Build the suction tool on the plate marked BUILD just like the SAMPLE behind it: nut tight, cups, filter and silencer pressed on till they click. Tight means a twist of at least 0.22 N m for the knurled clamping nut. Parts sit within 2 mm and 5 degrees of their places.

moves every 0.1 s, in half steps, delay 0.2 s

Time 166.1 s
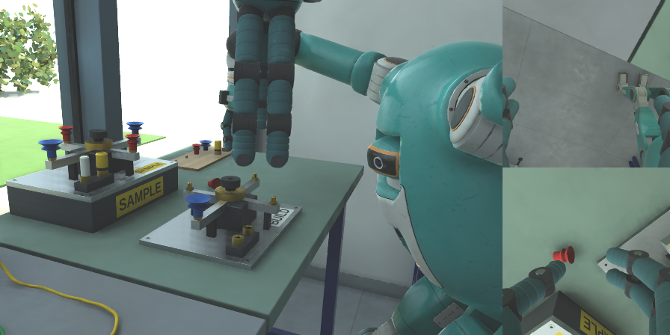C515 R492556496494600499543502410038t500472646i512527647m488527647e529494564 L503516340500600500505500600126t500575645i512426647m488426647e575471328

R483512503501552503500e493498492
R483510503501552503500e491502491
R483514503501552503500e488504487
R485518503501550503500e490502488
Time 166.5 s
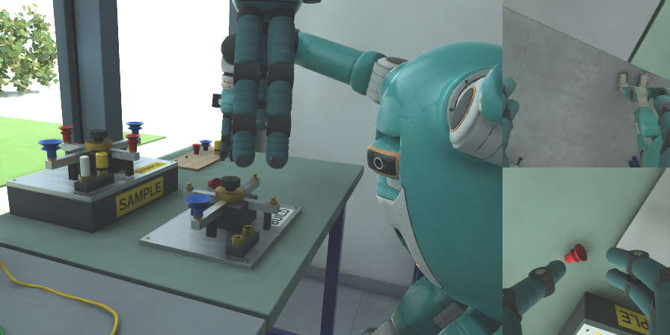C515 R489558496492600503506503400038t500472646i512527647m488527647e528494562 L503516340500600500505500600126t500575645i512426647m488426647e575471328

R486518502501550503500e490502488
R487522503502550501500
R491526504502540501500
R494528504502526501500
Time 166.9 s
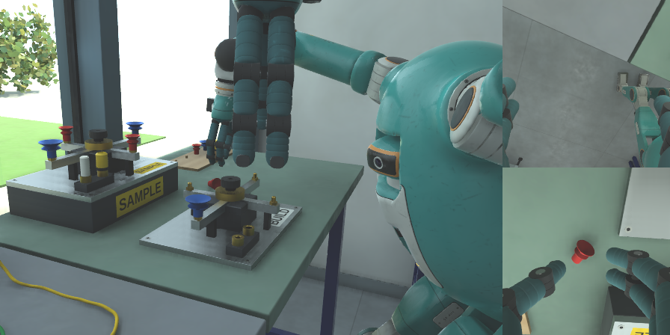C515 R485562497492599507468504405038t500472646i512527647m488527647e525495559 L503516340501600500505500600126t500575645i512426647m488426647e575471329

R496520503502512501500
hold
hold
hold
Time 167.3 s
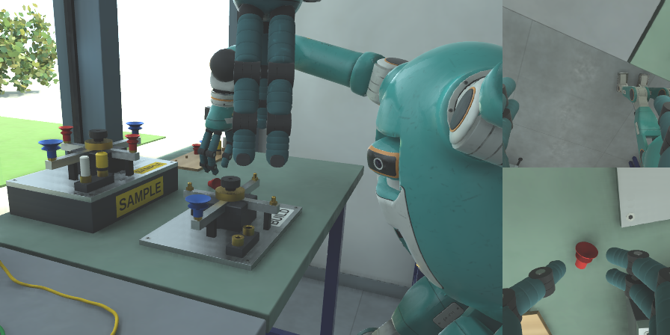C515 R484567498493599510448505415038t500472646i512527647m488527647e523497558 L503516340500600500505500600126t500575645i512426647m488426647e575471329

R502514501501500503500t500501500i500499500m500499500
R503528504
R501534503
R498530504
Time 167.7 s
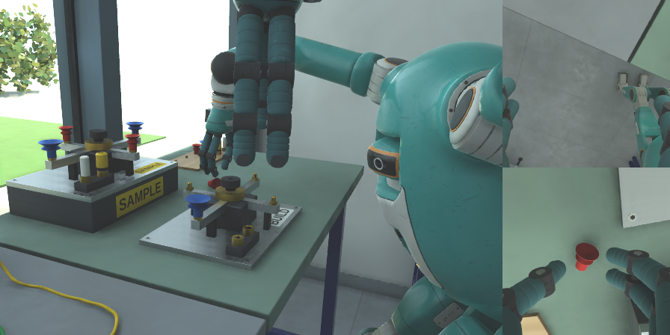C515 R484569498492599510448505415038t500472646i512527647m488526647e523498558 L503516340500600500505500600126t500575645i512426647m488426647e575471329

R498530504
R496526503
R497522501
R499516502
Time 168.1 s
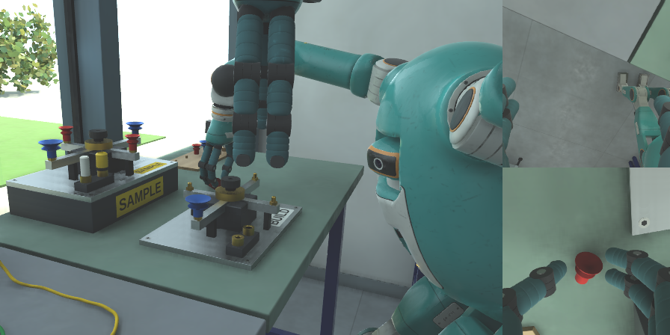C515 R484576499492599510448504415037t500472646i512526647m488526647e523501558 L503516340500600500505500600126t500575645i512426647m488426647e575471329

R499510502
hold
hold
Rt500505500i500497501m500495500
Rt500506500i500496501m500494500
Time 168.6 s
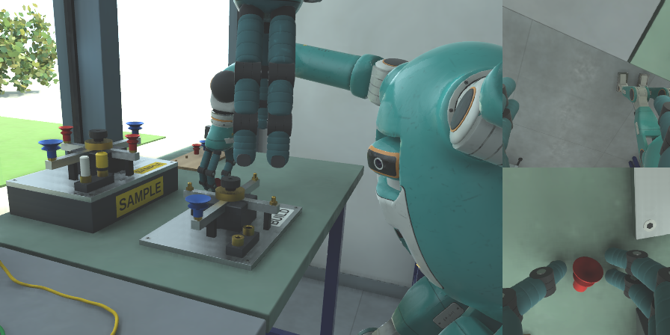C515 R483578499492599510448504415036t500472646i512525646m488526647e522503558 L503516340500600500505500600126t500575645i512426647m488426647e575471329

Rt500506500
Rt500506500i500495500m500494500
Rt500506500i500494500m500494500
Rt500506500m500494500
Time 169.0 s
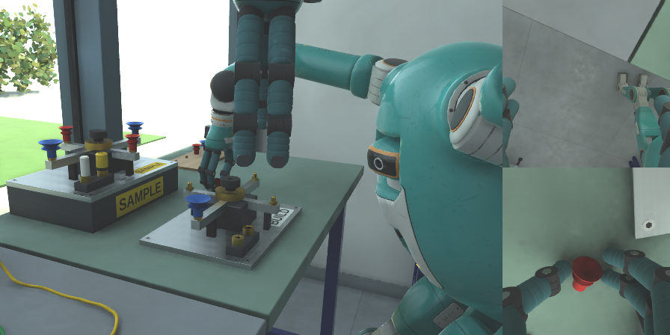C515 R483578499492599509448504415027t500478646i512523647m488521647e522503558 L503516340500600500505500600126t500575645i512426647m488426647e575471329

Rt500501500i500495500m500497500
Ri500495500m500499499
Rt500500499i500495500
Ri500495500
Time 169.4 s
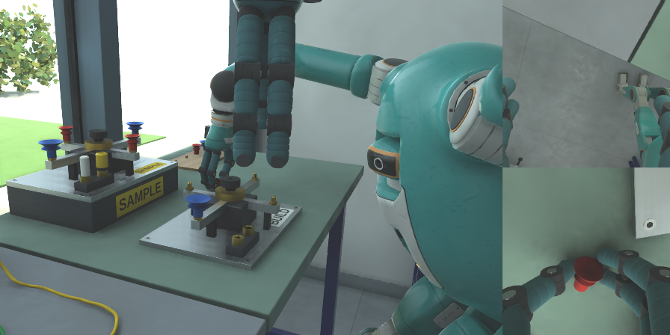C515 R483578499492599510448504415019t500482646i512518647m488518647e522503558 L503516340500600500505500600126t500575645i512426647m488426647e575471329

Ri500495500
Ri500496500
Ri500496500
Ri500496501
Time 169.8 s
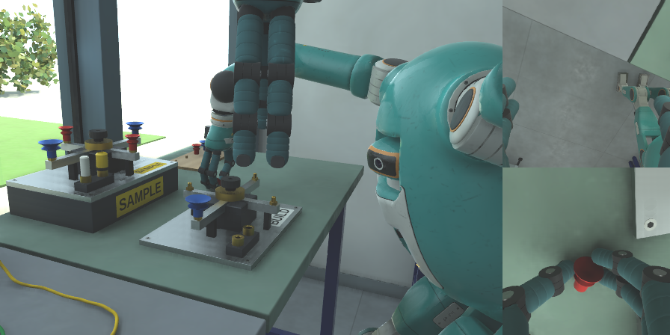C515 R483578499492599510448504415017t500481646i512513646m488518647e522503558 L503516340500600500505500600126t500575645i512426647m488426647e575471329

Ri500496501
Ri500496501
Ri500498500
Rt500505499i500499499m500497499
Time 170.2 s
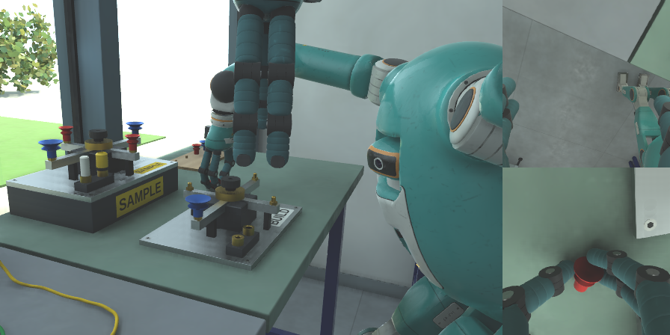C515 R483578499492599510448504415015t500481646i512508647m488518647e522503558 L503516340500600500505500600126t500575645i512426647m488426647e575471329

Rt500508497i500497498m500494498
Rt500511496i500496498m500492497
Rt500509496m500491497
Rt500508497i500496498
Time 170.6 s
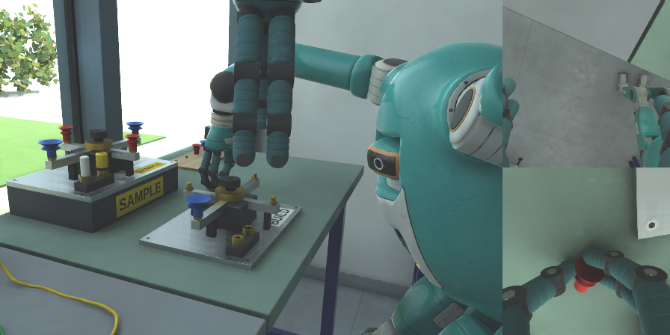C515 R483578499492599510448504415012t500483645i512506646m488518647e522503558 L503516340500600500505500600126t500575645i512426647m488426647e575471329

R500498500t500504499i500499500m500492498
R500492500
R500486500
R500480500
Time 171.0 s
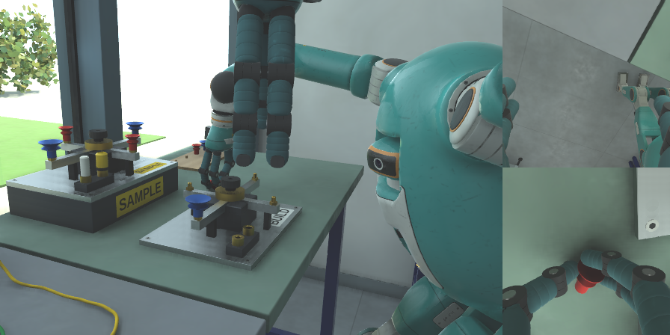C515 R483578499492599510448504415008t500485645i512503645m488517646e522503558 L503516340500600500505500600126t500575645i512426647m488426647e575471329

R500478500t500502500i500501501m500495499
R500476500i500501500
R500476500e502482496
R500484500t500504499
